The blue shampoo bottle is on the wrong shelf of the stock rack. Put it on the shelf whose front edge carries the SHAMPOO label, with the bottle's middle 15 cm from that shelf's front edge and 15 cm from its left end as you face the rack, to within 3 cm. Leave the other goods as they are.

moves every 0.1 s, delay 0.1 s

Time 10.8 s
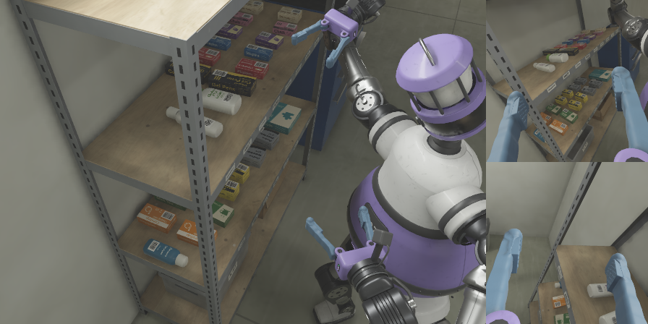C546 R541639476428529437432488572100e581678569 L547671377475507597597501525100e600735307

hold
R500501500 L500501500
R500505500e500505500 L500505500e500505500
R500510500e500510500 L500510500e500510500
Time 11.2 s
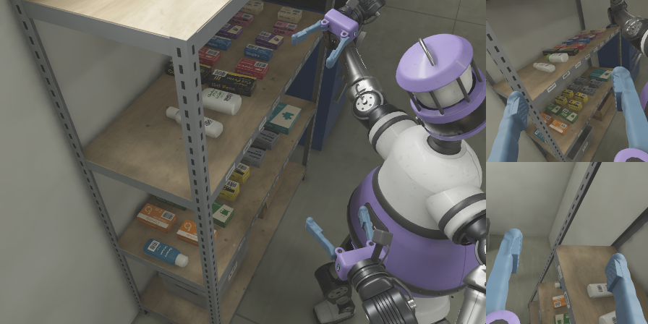C546 R541639476428529437432488572100e581678569 L547672377475507597597501525100e600735307

R500515500e501515500 L500515500e499515500
R500519500e501519500 L500518500e499519500
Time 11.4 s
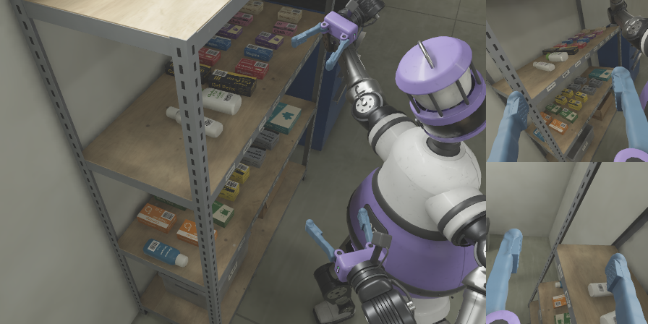C546 R542641476428529437432488572100e581681569 L547674377475507597597501525100e600738307

R500522500e499522500 L500522500e501522500
R500526500e495525500 L500526500e503524501
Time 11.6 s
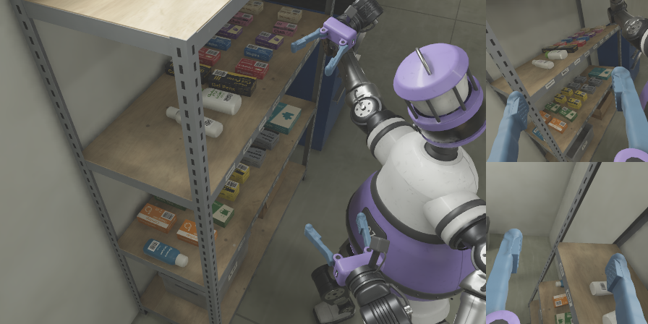C546 R542645476428529437432488572100e581685569 L547678377475507597597501525100e600742307

R500524500e496524500 L500524500e502523501
R499520500e500520500 L499520500e500520500
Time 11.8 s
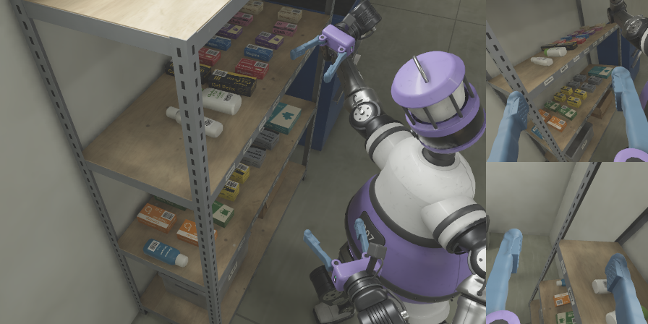C546 R542651476428529437432489572100e580691569 L547684377475507597597501525100e601747307

R500519500e501519500 L500519500e500519499
R501520500e500520500 L500520500e500520500
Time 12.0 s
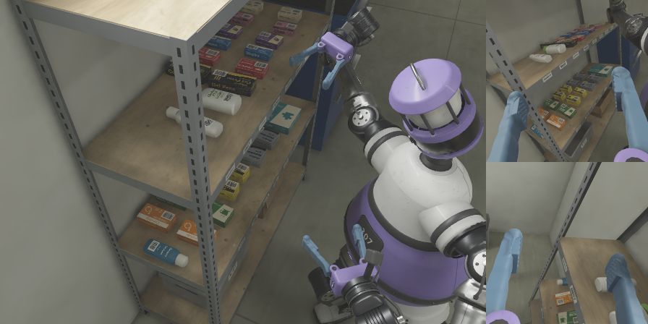C546 R541656476428529437432489572100e580695569 L547688377475507597597501525100e601752307

R500519500e501519500 L500519500e500519500
R500520500e499520500 L500520500e500520500
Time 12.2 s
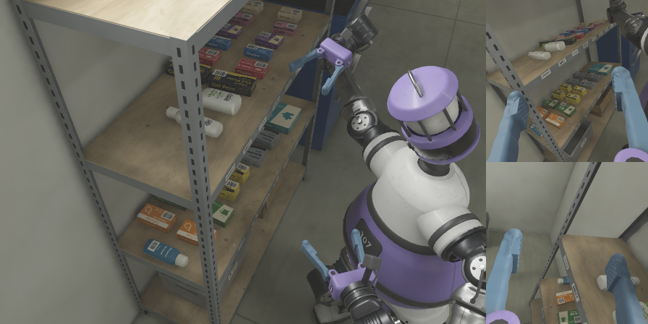C546 R542660476428529437432488572100e580700569 L547693377475507597597501525100e601756307

R500521500e499521500 L500521500e500521500
R500520500e501520500 L500520500e500520500
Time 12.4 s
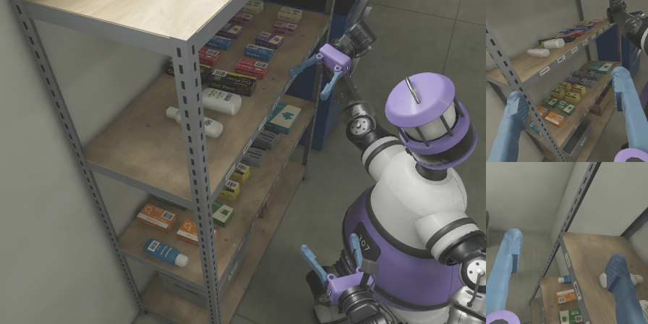C546 R542665476428529437432488572100e579704569 L547697377475507597597501525100e601761307

R500518500e502518500 L500518500e499519500
R500519500e501519500 L500519500e500519500
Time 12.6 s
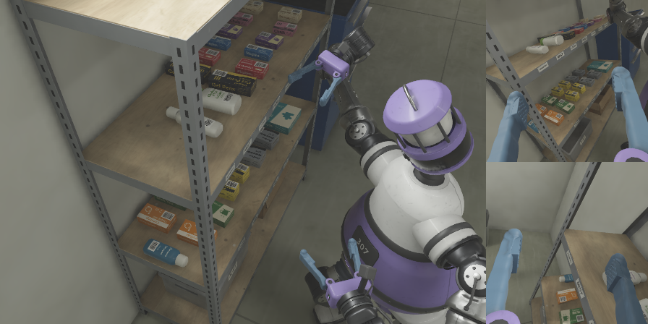C546 R541669476428529437432489572100e580709569 L547702377475507597597501525100e601765307

R500519500e500519500 L500520500e500519500
R500520500e499520500 L500520500e500520500
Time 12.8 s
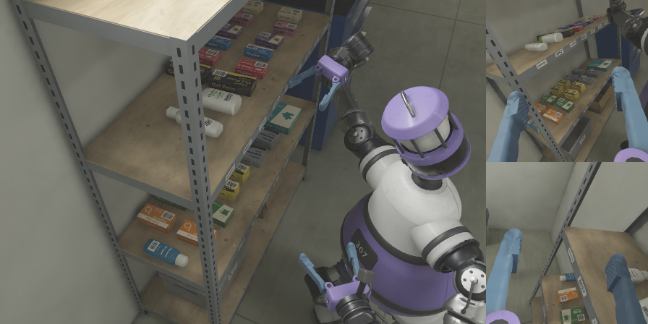C546 R542673476428529437432489572100e580713569 L547706377475507597597501525100e601770307

R500520500e500520500 L500520500e500520500
R500520500e501519500 L500519500e500519500
